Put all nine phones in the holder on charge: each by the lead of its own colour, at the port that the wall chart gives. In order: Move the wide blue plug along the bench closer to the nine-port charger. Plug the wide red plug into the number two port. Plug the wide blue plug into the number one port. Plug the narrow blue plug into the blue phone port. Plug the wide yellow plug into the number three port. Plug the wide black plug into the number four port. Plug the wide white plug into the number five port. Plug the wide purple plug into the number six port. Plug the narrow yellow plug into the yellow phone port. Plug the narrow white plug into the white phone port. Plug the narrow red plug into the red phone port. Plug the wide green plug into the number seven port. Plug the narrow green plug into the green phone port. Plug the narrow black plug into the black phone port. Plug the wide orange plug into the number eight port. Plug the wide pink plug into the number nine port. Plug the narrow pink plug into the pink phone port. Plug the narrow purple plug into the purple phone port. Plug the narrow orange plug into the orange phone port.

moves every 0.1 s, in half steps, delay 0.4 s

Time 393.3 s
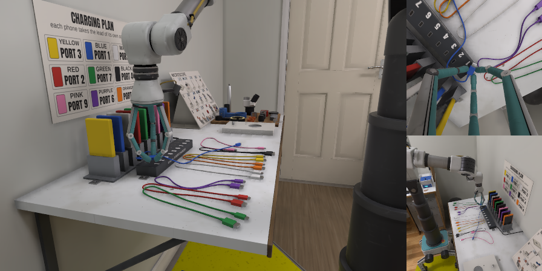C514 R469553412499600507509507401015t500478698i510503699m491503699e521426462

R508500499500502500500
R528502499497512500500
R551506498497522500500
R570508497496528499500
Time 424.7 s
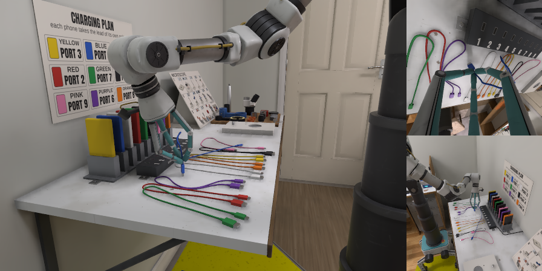C514 R484556415529591531547459578003t500492699i507504700m493503700e544478440

R510506507483502520500
R508506506482502521500i497499499m503500499
R508506506483500520500t500498501i495498499m504500499
R506506505488500513500t500498502i493498499m505500499
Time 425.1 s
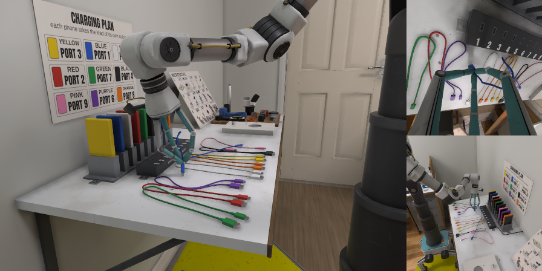C514 R485557416521595523551469580003t500492699i507504700m493503700e550480447

Rt500497503i492498499m506500499
R503506502t500496503i492498498m507500498
Ri492498497m509499497
hold
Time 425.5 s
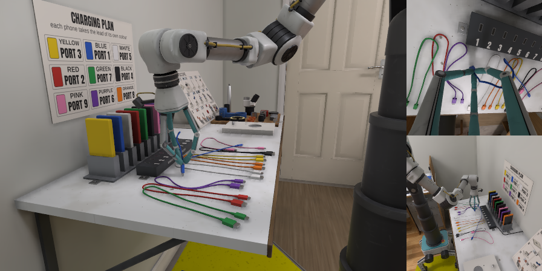C514 R485557416509599514554484582002t500492699i507503700m493503700e558482454

hold
R505510504
R503512502
hold
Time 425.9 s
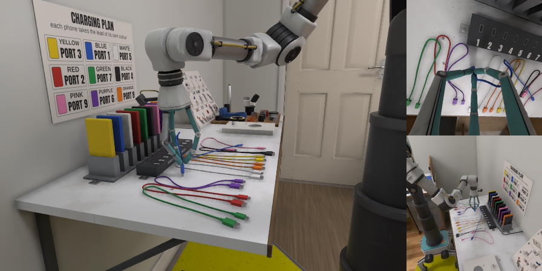C514 R485557415508599512554486583002t500492701i506502700m493503700e559482455

R503514502t500499498i500501499m502500499
Rt500499497i500502499m503500499
Rt500498497i499503499m504499499
Rm504498498
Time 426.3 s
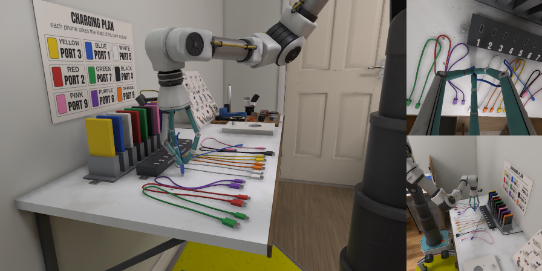C514 R485557415508599511555486583002t500492701i506502700m493503700e559482455

Rt500498502i498501500m504497498
Rt500501503i498500502m504496499
hold
Rt500503500i500499501m500500501
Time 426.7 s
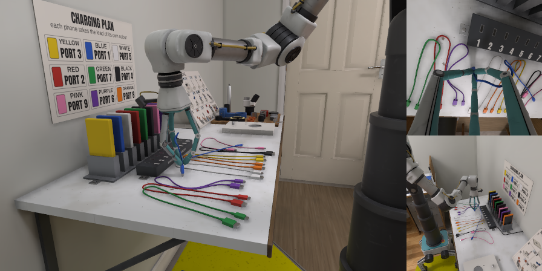C514 R485558416508599512555486583003t500490697i506504698m495504699e559483454

Rt500507499i501499501
Rt500510499m500500499
Rt500512498m501499498
Rt500512497i502496501m502496497
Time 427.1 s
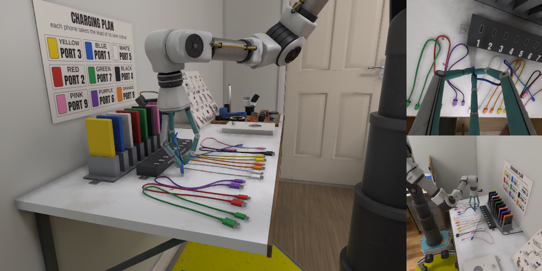C514 R484558415508599512555486583002t500490700i505504699m494504700e559482454

Rt500511496i503492500m504494496
Rt500508496i503488499m506492497
Rt500495500i497498498m504497500
Rt500490501i494501498m507495500
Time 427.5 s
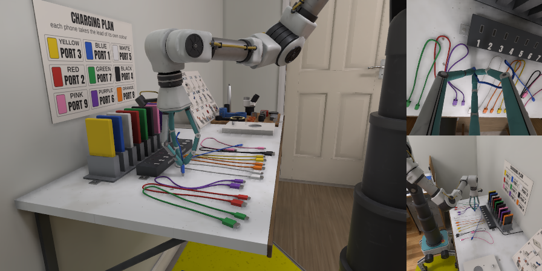C514 R484558415508599512555486583002t500496700i506507701m492505699e559482454

Rt500489502i495503499m510494500
Rt500498501i495503499m513494499
Rt500503500i493506499m516493497
Rt500505499i491508498m516493494
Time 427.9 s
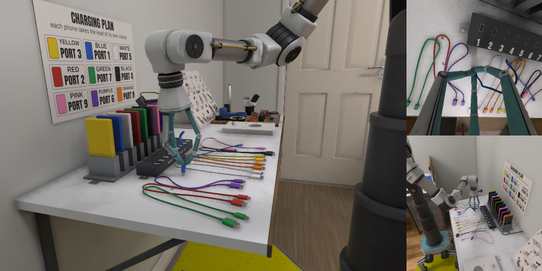C514 R485558415508599512555486583004t500494699i509501700m491504700e559483454

Ri487510498m514494493
Ri485509497m509496494
Rt500502500i496498499m501499497
Ri505492501m495501501
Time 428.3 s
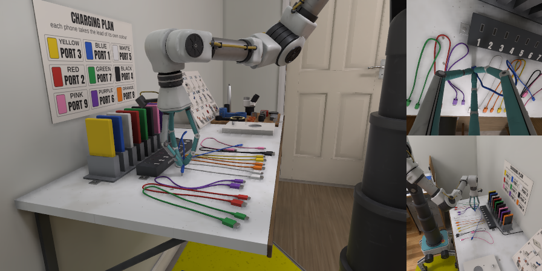C514 R485558415508599512555486583000t500492700i506506700m497502701e559482454

Ri507490501m494502502
Rt500493499i513496500m491505502
Rt500489499i512500500m487508502
Rt500488500i508503500m490506501
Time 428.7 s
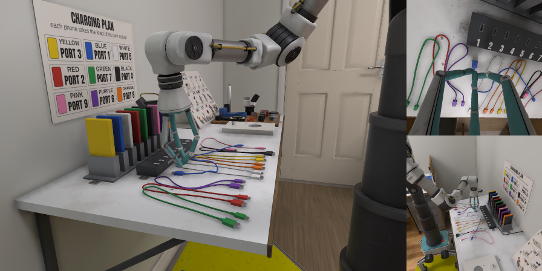C514 R485559416508599512555486583001t500491700i502510700m499501698e559483454

Rt500489500m494503500
hold
hold
hold
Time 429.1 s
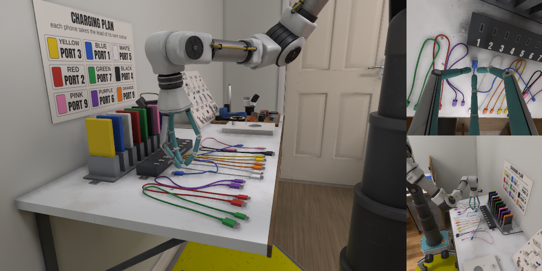C514 R485559416508599512555486583021t500481700i514508700m487508700e559483454

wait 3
R505494504486500509500
R505488506475494516500
R508488509475460514500e532486557
R506492505485420506500e502470551
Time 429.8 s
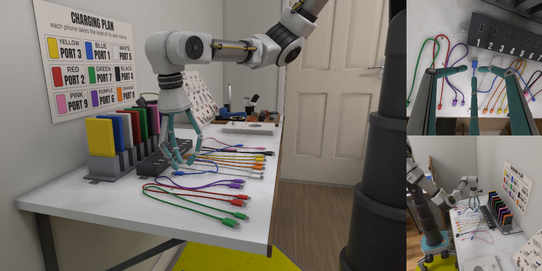C514 R485559416508599512555486583028t500474699i515509700m485509699e559483454

R502498501496390502500e476458542
R500500500500380500500
R502500501500378500500
R503500502498378499500
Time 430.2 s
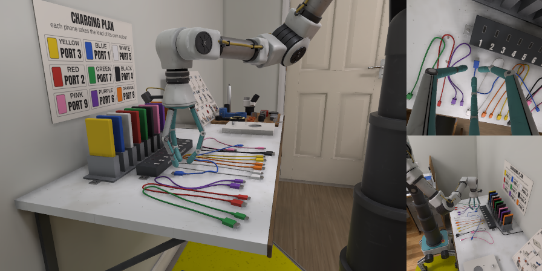C514 R485557416500600500530500596028t500474699i515509700m485509699e565481463

R503502502498378499500e467458528
R503502502498378499500
R502502501500378500500
R503500500500376500500
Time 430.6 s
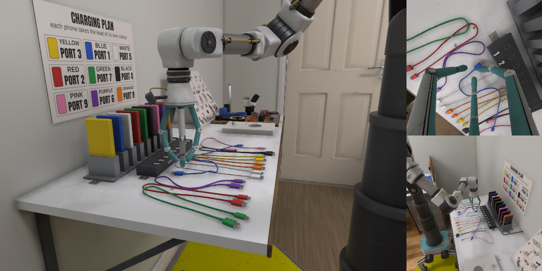C514 R485557415500600500459500591028t500474699i515509700m485509699e560474469

R503500500500376500500e468458516
R503500502498376499500
R502500501498378499500
R502500501498378499500
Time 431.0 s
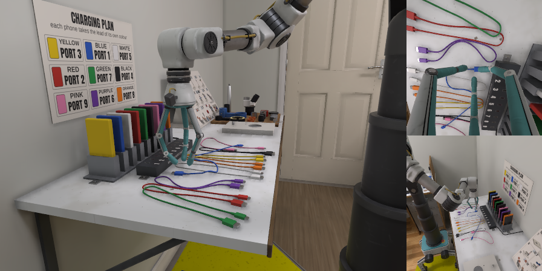C514 R485557415500600501408499540028t500474699i515509700m485509699e556467473

R502500501500378500500e470460507
R503502502500378500500
R503502502500376500500
R503502502500376500500
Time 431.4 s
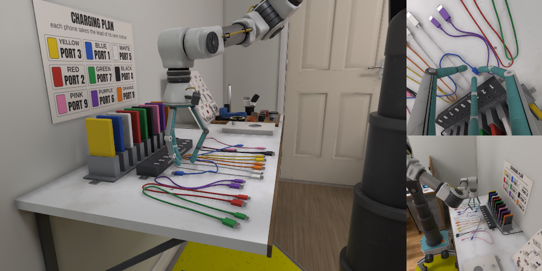C514 R485557415500600500405500468028t500474699i515509700m485509699e551461476

R502500501500376500500
R502500501500378500500e468462499
R503500500500378500500
R502500501500378500500
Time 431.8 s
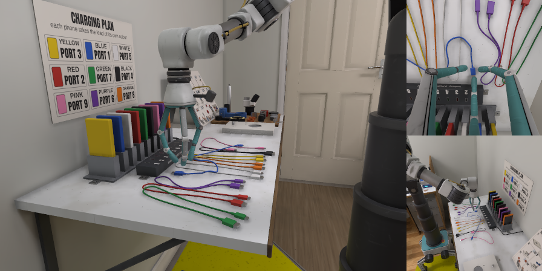C514 R485557415500600500451500413028t500474699i515509700m485509699e547454478

R504502501500378500500
R502500501500376500500
R502502501500376500500e469462492
R502500501500376500500
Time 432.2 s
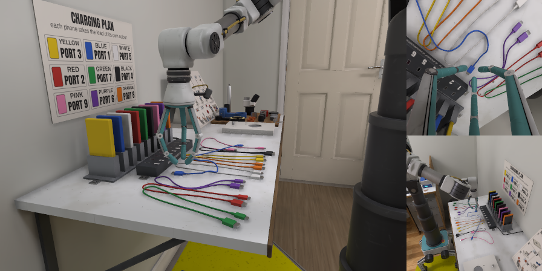C514 R485557415500600500522500402028t500474699i515509700m485509699e543448478

R502500501500378500500
R503502502500384500500
R500510503500418500500
R499520504
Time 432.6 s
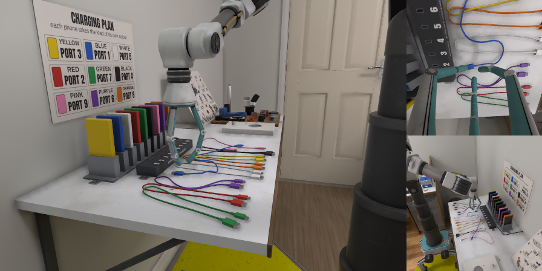C514 R485557415500600500576500435028t500474699i515509700m485509699e539442478

R498526506
R497528508500498503500
hold
hold
